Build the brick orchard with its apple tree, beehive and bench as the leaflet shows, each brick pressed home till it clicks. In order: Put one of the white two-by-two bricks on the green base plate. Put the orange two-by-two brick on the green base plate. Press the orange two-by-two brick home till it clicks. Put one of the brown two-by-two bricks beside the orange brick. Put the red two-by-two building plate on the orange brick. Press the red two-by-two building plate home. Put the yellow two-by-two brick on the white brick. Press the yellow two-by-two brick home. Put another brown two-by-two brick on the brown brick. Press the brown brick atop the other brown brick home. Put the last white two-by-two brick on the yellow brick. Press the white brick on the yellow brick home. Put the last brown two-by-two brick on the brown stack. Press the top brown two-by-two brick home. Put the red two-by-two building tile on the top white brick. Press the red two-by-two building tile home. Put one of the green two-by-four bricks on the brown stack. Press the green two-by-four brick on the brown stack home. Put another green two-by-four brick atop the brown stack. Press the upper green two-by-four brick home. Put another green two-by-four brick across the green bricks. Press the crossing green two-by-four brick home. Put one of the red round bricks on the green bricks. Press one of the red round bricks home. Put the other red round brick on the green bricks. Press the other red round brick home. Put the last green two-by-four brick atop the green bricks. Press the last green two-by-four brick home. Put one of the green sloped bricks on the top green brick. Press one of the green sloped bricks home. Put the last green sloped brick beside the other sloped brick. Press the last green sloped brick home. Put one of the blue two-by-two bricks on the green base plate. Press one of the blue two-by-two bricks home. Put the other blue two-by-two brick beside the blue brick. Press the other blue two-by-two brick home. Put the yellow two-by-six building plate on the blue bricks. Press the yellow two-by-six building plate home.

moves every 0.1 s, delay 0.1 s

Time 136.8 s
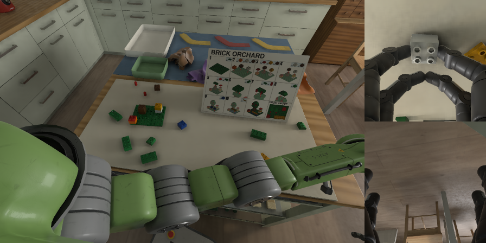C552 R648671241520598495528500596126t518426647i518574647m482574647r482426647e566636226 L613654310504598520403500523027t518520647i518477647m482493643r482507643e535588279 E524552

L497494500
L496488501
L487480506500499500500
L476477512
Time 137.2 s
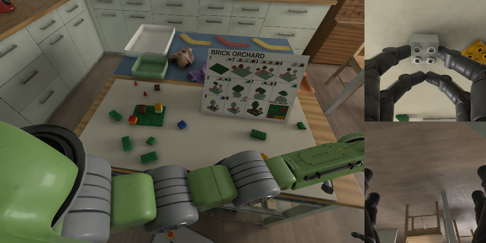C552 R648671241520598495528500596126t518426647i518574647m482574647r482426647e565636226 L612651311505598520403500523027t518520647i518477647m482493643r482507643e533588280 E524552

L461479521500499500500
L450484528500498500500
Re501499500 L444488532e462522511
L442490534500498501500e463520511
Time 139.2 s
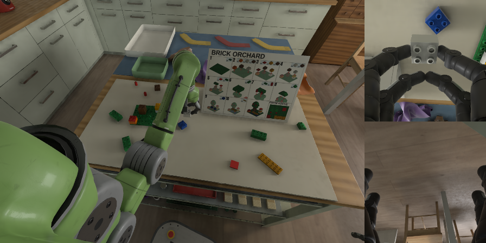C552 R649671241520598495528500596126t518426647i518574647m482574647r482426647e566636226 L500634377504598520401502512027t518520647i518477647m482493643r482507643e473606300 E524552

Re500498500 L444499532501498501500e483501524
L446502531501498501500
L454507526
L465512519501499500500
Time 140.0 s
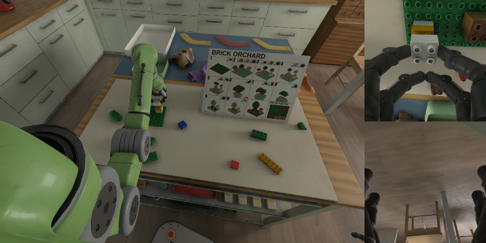C552 R649671241520598494528500596126t518426647i518574647m482574647r482426647e566635226 L470640395504598520400502509027t518520647i518477647m482493643r482507643e463608311 E524552

L501500499
hold
L500500499500499501500
L501501499500499502500
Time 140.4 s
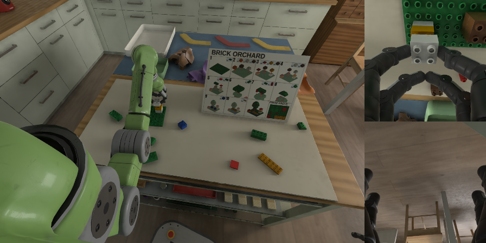C552 R649671241520598494528500596126t518426647i518574647m482574647r482426647e566635226 L470640395503598521400502508027t518520647i518477647m482493643r482507643e463608311 E524552

L503502500500500502500
L503502500500500502500
L501501499
L500502499
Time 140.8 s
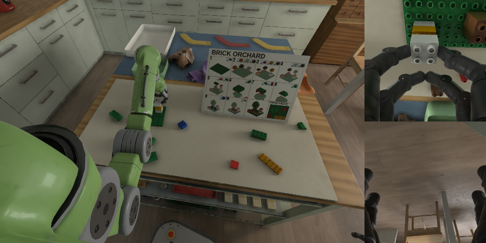C552 R649671241520598494528500596126t518426647i518574647m482574647r482426647e566635226 L471641395500598520400499508027t518520647i518477647m482493643r482507643e464608311 E524552

L500502499
L500503499
L500503499
hold
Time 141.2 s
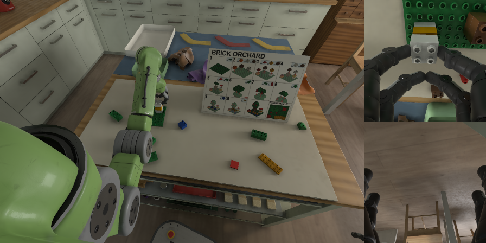C552 R649671241520598494528500596126t518426647i518574647m482574647r482426647e566635226 L471642395500598520400499508027t518520647i518477647m482493643r482507643e465609311 E524552

L499502499
hold
hold
L499500499
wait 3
L499499499
hold
hold
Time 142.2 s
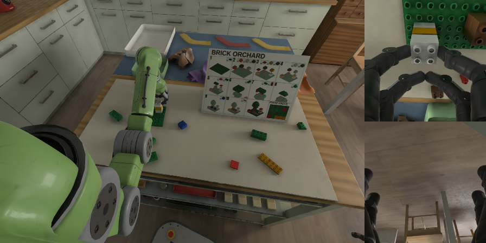C552 R649671241520598494528500596126t518426647i518574647m482574647r482426647e566635226 L471642395500598520400499508027t518520647i518477647m482493643r482507643e464609311 E524552

hold
L500500499t500492497i500511497m500501499
L500501499t500498499i500503499m500501500r500499500
Lt500501500i500499500m500499500r500501500
Lt500501500i500499500m500498500r500502500
Lt500502500i500498500m500497500r500503500
Lt500502500i500498500m500497500r500503500
Lt500506500i500494500m500490502r500510502
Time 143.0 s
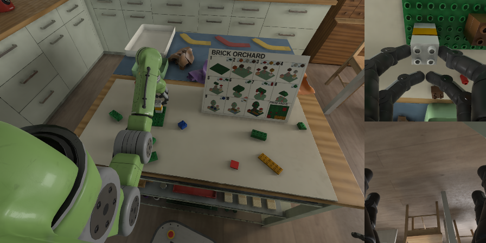C552 R649671241520598494528500596126t518426647i518574647m482574647r482426647e566635226 L471643395500598520400499508032t518522647i518475647m482491643r482510643e464609310 E524552

Li500494500m500486503r500514503
Li500497500m500486503r500513503
Lt500501499i500501500m500490502r500509502
L499500500i500503500r500505501
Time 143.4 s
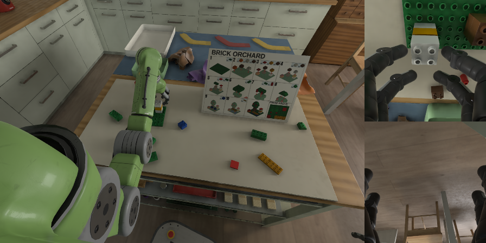C552 R649671241520598494528500596126t518426647i518574647m482574647r482426647e566635226 L471642395500598520400499508042t518528647i518470647m482477646r482523646e464609310 E524552

Lt500499499m500497500
L499498499
L500492499m500499500r500501500
L500487499t500497500i500504499m500503500r500497500
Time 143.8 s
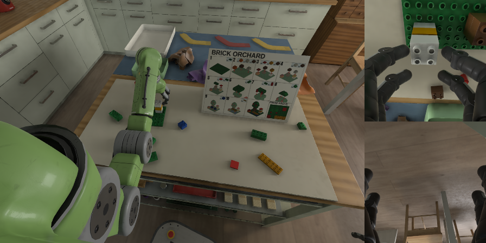C552 R649671241520598494528500596126t518426647i518574647m482574647r482426647e566635226 L471642395500598520400499508039t518527646i518472647m482474646r482526647e464609310 E524552

L500485499500500499500t500496500i500506499m500504500r500495500
L500487499t500496500i500505500m500504500
L500492499t500496500i500504500m500504500r500495500
Lt500496500i500504500m500504500r500496500
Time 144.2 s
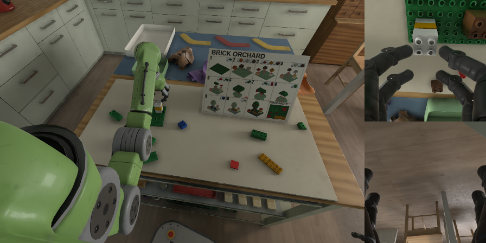C552 R649671241520598494528500596126t518426647i518574647m482574647r482426647e566635226 L471637395501598520400499508030t518523646i518478646m482477646r482522647e464606311 E524552

Lt500496500i500504500m500504500
Li500505499m500505499r500495499
Li500502500m500502500r500498500
Lt500496500i500504500m500504500r500496500
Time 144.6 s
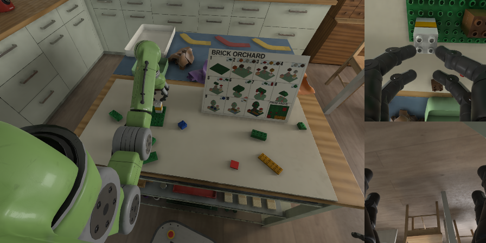C552 R649671241520598494528500596126t518426647i518574647m482574647r482426647e566635226 L471637395501598520400499508021t518519646i518482646m482482646r482517646e464605311 E524552

Lm500503501r500496501
Lt500496500i500504500m500504500r500496500
Lt500496500i500504500m500504500r500495500
Lt500496500i500504500m500505500r500494500
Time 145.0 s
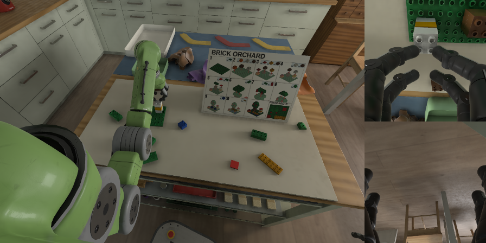C552 R649671241520598494528500596126t518426647i518574647m482574647r482426647e566635226 L471637395501598520400499508013t518514646i518486646m482486646r482513647e464605311 E524552

Lt500496500i500504500m500504500
Lt500496500i500504500m500505500r500495500
Lt500496500i500504500m500505500r500495500
Lt500496500i500504500m500505500
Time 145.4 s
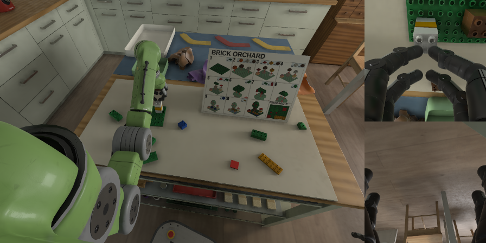C552 R649671241520598494528500596126t518426647i518574647m482574647r482426647e566635226 L471637395501598520400500508004t518510646i518490646m482490646r482508647e464605311 E524552

Lt500496500i500504500m500504500
Lt500498499i500503499m500504498r500495498
L499501499t500494497i500510495m500511495r500488494
L499504499t500489495i500516492m500517492r500482491
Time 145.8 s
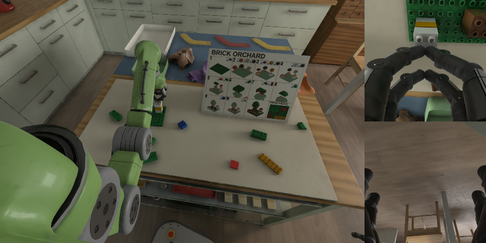C552 R649671241520598494528500596126t518426647i518574647m482574647r482426647e566635226 L471637395501598520400499508000t518506646i518493646m482493647r482505647e464606311 E524552

L499506499t500489495i500517492m500518491r500482490
L500507499r500482491
L500509499
L500511499i500516492
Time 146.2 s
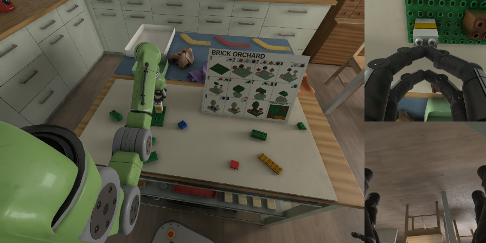C552 R649671241520598495528500596126t518426647i518574647m482574647r482426647e566635226 L471639395501598521400499508000t518505646i518494646m482494646r482505647e464607312 E524552

hold
hold
L500509499
hold
hold
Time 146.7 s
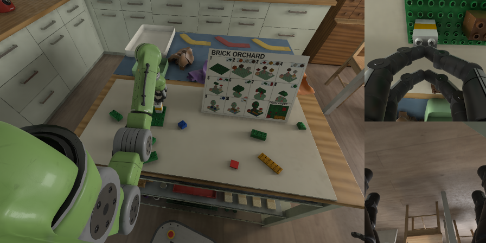C552 R649671242520598495528500596126t518426647i518574647m482574647r482426647e566635227 L471639396501598521400499508000t518504645i518494646m482494646r482505647e464607312 E524552

hold
L500510499
L500511499
L500512499
L500512500
hold
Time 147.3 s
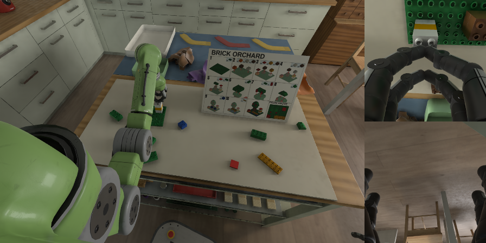C552 R649671242520598495528499596126t518426647i518574647m482574647r482426647e566635227 L471639396501598521400499508000t518504645i518494646m482494646r482505647e464607312 E524552

hold
L500505500
L500497500
L500492500
L499487502501499499500i500515492r500483491
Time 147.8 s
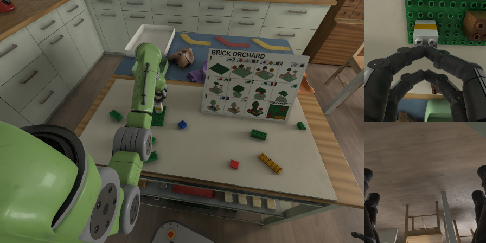C552 R649671241520598494528500596126t518426647i518574647m482574647r482426647e566635226 L471638395501598520400499508000t518505646i518494646m482494646r482505647e465606312 E524552

L497483510503498499500t500498498i500506496m500507495r500493495
L495484522504497500500t500513500i500489500m500490499r500511499
L492493539505496500500t500522501i500477501m500477500r500523500
L490503552507495500500t500521501i500477501m500477501r500524501
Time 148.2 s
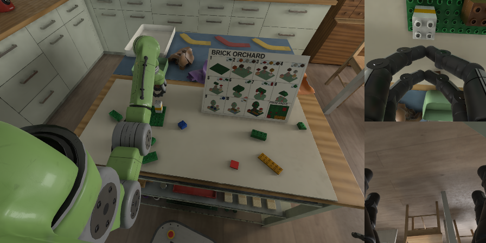C552 R649671241520598495528499596126t518426647i518574647m482574647r482426647e566635226 L470632402501597524400500504006t518512646i518491645m482490645r482509645e464601319 E524552

L488512558509494500500t500513500i500484501m500484501
L488516557510494500500
L490520551509494500500t500502500
L491521542509495501500
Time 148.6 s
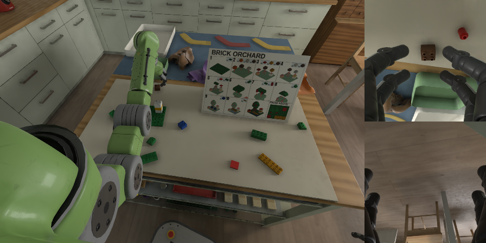C552 R649671241520598494528500596126t518426647i518574647m482574647r482426647e566635225 L466637423499595532400500497042t518529646i518471646m482471646r482529647e463597329 E524552

L494519527507496501500
L497514514505498501500
L499507505503499500500
hold
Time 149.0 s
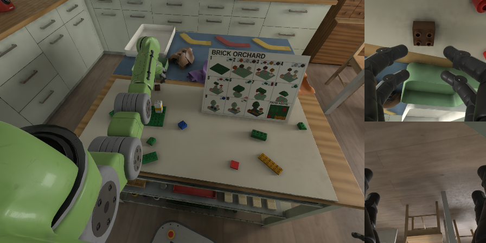C552 R649671241520598494528500596126t518426647i518574647m482574647r482426647e566635226 L464645437496592539400499491044t518530646i518470647m482471646r482530647e463594335 E524552

L499500499
hold
L500501499
L501505499501500500500
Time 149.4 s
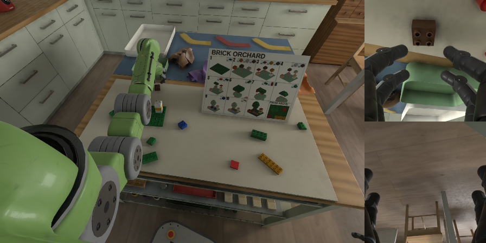C552 R649671241520598494528500596126t518426647i518574647m482574647r482426647e566635226 L464645437496592540400500491044t518530646i518470647m482471646r482530647e463595335 E524552

L501509499
L501514499
L500515499
L500513499
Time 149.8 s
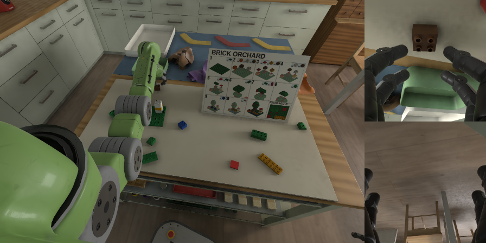C552 R649671241520598494528500596126t518426647i518574647m482574647r482426647e566635226 L464650437496591540400500491044t518530646i518470647m482471646r482530647e463597335 E524552

L500508499
L500503499
hold
hold
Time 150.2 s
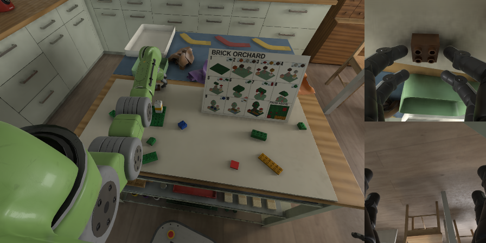C552 R649671241520598494528500596126t518426647i518574647m482574647r482426647e566635226 L464654438496591540400500491044t518530646i518470647m482471646r482530647e463598335 E524552

Lt500498500i500503500m500502500r500497500
Lt500492500i500508500m500508500r500492500
Lt500488500i500512500m500511500r500488500
Lt500488500i500512500m500511500r500488500
Lt500499499i500503499m500503499r500497499
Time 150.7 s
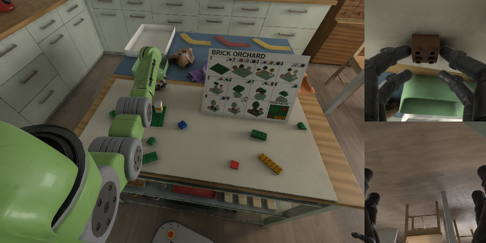C552 R649671241520598494528500596126t518426647i518574647m482574647r482426647e566635226 L464654438496591541400500491029t518522647i518477647m482478646r482522647e463598335 E524552

Lt500497498i500508497m500504498r500495498
Lt500493496i500514494m500508496r500492496
Lt500491497i500512496
Lt500489497i500513496m500508498r500493498
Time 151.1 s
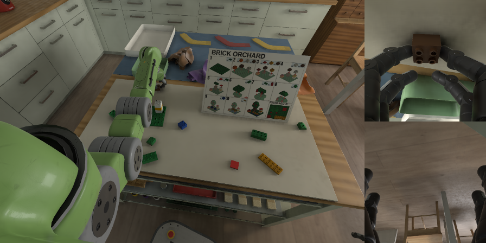C552 R649671241520598494528500596126t518426647i518574647m482574647r482426647e566635226 L464654438496591540400500491028t518522646i518479646m482484644r482515645e463598335 E524552

Lm500504499
Lt500490497
Li500514496
hold
hold
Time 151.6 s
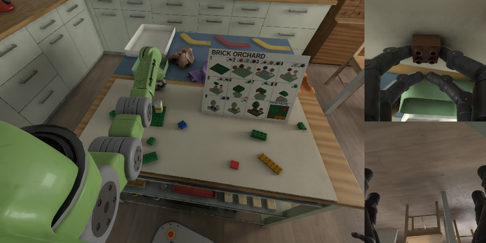C552 R649671241520598494528500596126t518426647i518574647m482574647r482426647e566635226 L464654438496591540400500491027t518521646i518479647m482491642r482509643e463598335 E524552

hold
L500499498
L501499497
hold
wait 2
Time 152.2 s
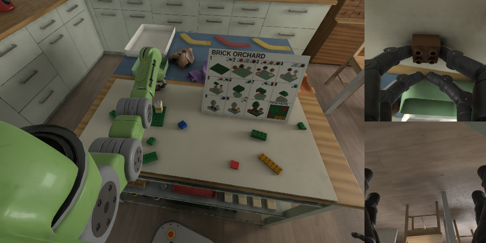C552 R649671241520598494528500596126t518426647i518574647m482574647r482426647e566635226 L464654437496591541400500491027t518521646i518479647m482491642r482509643e463598334 E524552

hold
L499494499
L499487497
L497477490501501500500
L495472481500502500500
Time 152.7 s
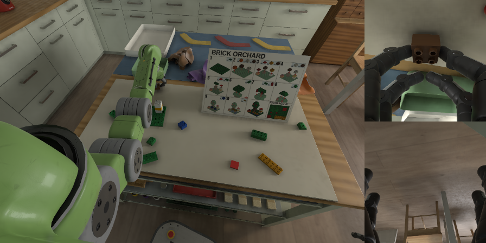C552 R649671241520598494528500596126t518426647i518574647m482574647r482426647e566635225 L464649436496591541400500491027t518521646i518479647m482491642r482509643e463599333 E524552

L490471467500504500500
L486473454499505500500
L484479445499506500500e490525465
L482482443499506499500e490523464
